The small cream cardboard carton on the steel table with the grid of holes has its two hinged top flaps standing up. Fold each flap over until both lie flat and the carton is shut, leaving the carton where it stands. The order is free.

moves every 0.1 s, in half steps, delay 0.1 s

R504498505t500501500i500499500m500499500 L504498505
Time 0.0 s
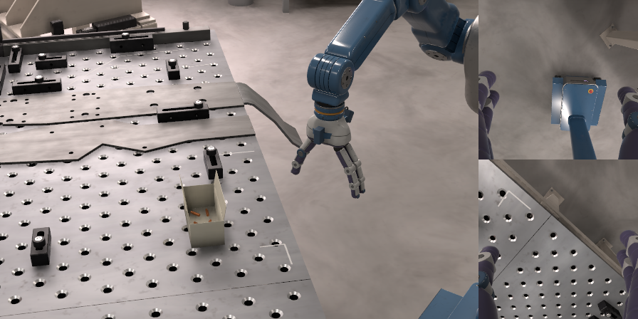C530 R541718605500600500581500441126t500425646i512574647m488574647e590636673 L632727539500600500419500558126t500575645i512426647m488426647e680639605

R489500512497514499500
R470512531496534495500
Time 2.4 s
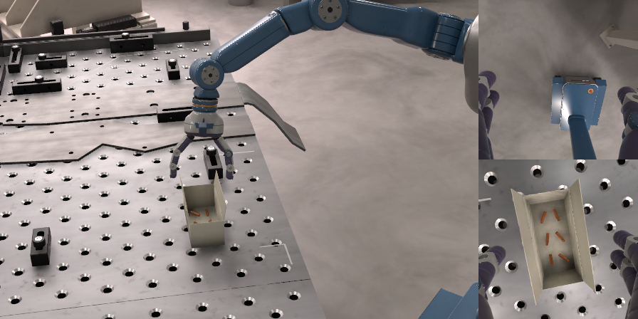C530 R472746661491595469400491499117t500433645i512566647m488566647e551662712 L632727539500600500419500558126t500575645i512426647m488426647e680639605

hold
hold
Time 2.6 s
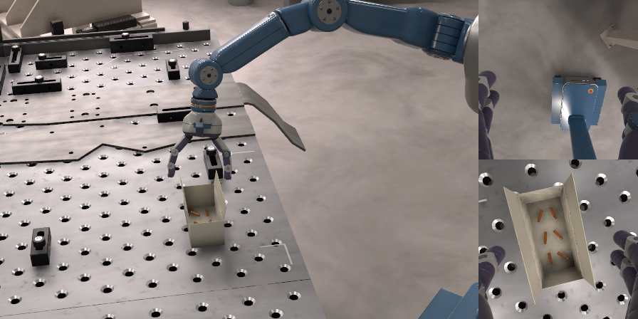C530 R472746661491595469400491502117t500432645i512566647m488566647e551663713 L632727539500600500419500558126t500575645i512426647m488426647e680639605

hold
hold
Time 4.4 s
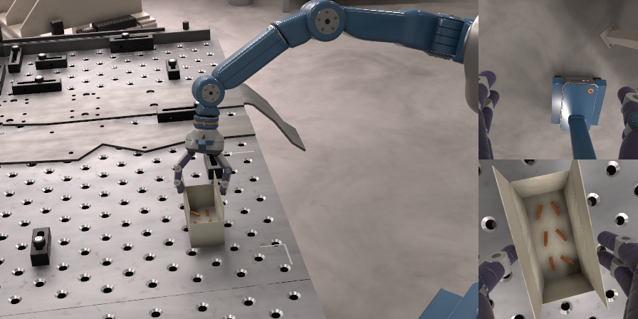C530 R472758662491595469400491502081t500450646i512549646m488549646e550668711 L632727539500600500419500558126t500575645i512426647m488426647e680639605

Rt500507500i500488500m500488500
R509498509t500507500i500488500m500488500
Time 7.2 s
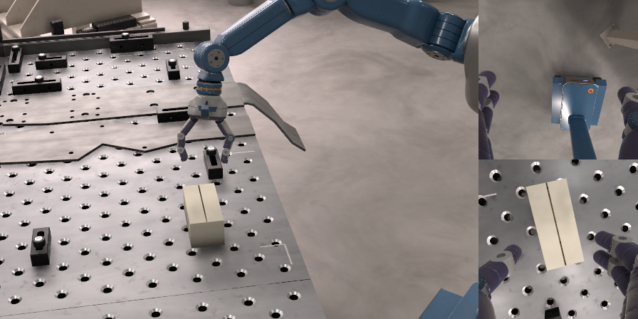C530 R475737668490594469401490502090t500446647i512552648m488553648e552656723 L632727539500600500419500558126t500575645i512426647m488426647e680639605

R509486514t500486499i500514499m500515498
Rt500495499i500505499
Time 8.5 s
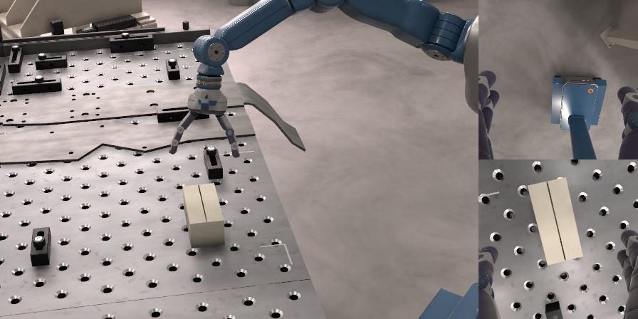C530 R475735669490595469400491502126t500425645i512574647m488574646e553654725 L632727539500600500419500558126t500575645i512426647m488426647e680639605

hold
hold
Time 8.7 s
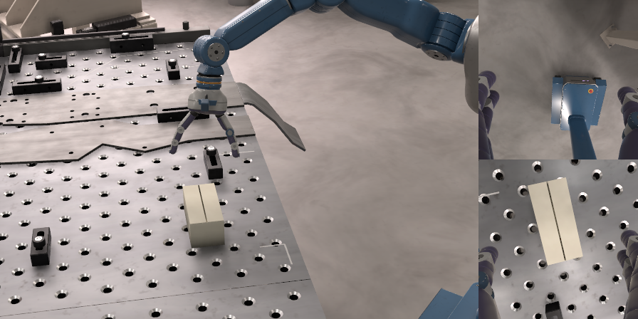C530 R475735669490595469400491502126t500425645i512574647m488574646e553654725 L632727539500600500419500558126t500575645i512426647m488426647e680639605

done
